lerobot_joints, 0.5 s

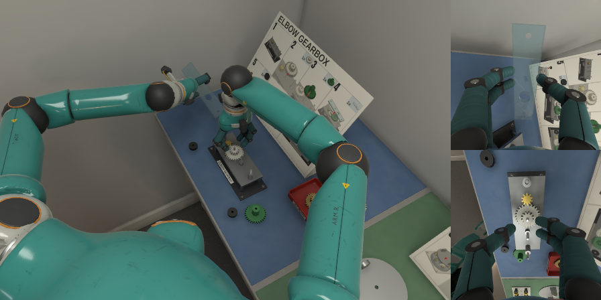R joints 98 23 -72 69 -94 89 -75, 519 39 113, 1 2 -100, 78 -63 0, 32, tips 0 -26 145, 12 23 146, -12 24 146. L joints 72 59 -62 102 -152 58 33, 662 205 141, 82 -5 -58, 42 -63 65, 34, tips 0 26 145, 12 -25 146, -12 -25 146. Torso joints 464. Base. Camera -32 -160 895, 54 22 -81, 37 -93 -1
{"right_j1.pos": 97.6, "right_j2.pos": 23.1, "right_j3.pos": -71.6, "right_j4.pos": 69.5, "right_j5.pos": -94.3, "right_j6.pos": 88.5, "right_j7.pos": -75.0, "right_grip.pos": 25, "right_thumb_x.pos": 0.0, "right_thumb_y.pos": -25.5, "right_thumb_z.pos": 145.1, "right_index_x.pos": 11.5, "right_index_y.pos": 23.1, "right_index_z.pos": 146.1, "right_middle_x.pos": -11.5, "right_middle_y.pos": 24.2, "right_middle_z.pos": 145.9, "left_j1.pos": 71.8, "left_j2.pos": 59.4, "left_j3.pos": -62.4, "left_j4.pos": 101.8, "left_j5.pos": -152.3, "left_j6.pos": 58.1, "left_j7.pos": 33.1, "left_grip.pos": 27, "left_thumb_x.pos": 0.0, "left_thumb_y.pos": 25.9, "left_thumb_z.pos": 145.5, "left_index_x.pos": 11.5, "left_index_y.pos": -25.4, "left_index_z.pos": 146.1, "left_middle_x.pos": -11.5, "left_middle_y.pos": -25.4, "left_middle_z.pos": 145.9, "t1.pos": 463.6, "forward.pos": 0.0, "left.pos": 0.0, "turn_left.pos": 0.0}

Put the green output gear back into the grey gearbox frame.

{"right_j1.pos": 94.3, "right_j2.pos": 39.1, "right_j3.pos": -69.2, "right_j4.pos": 99.3, "right_j5.pos": -92.1, "right_j6.pos": 91.3, "right_j7.pos": -60.5, "right_grip.pos": 27, "right_thumb_x.pos": 0.0, "right_thumb_y.pos": -26.1, "right_thumb_z.pos": 145.2, "right_index_x.pos": 11.5, "right_index_y.pos": 24.6, "right_index_z.pos": 146.1, "right_middle_x.pos": -11.5, "right_middle_y.pos": 24.9, "right_middle_z.pos": 145.9, "left_j1.pos": 71.8, "left_j2.pos": 59.4, "left_j3.pos": -62.4, "left_j4.pos": 101.8, "left_j5.pos": -152.3, "left_j6.pos": 58.1, "left_j7.pos": 33.1, "left_grip.pos": 15, "left_thumb_x.pos": 0.0, "left_thumb_y.pos": 5.5, "left_thumb_z.pos": 138.9, "left_index_x.pos": 11.5, "left_index_y.pos": -9.4, "left_index_z.pos": 141.1, "left_middle_x.pos": -11.5, "left_middle_y.pos": -7.8, "left_middle_z.pos": 140.2, "t1.pos": 463.6, "forward.pos": 0.0, "left.pos": 0.0, "turn_left.pos": 0.0}
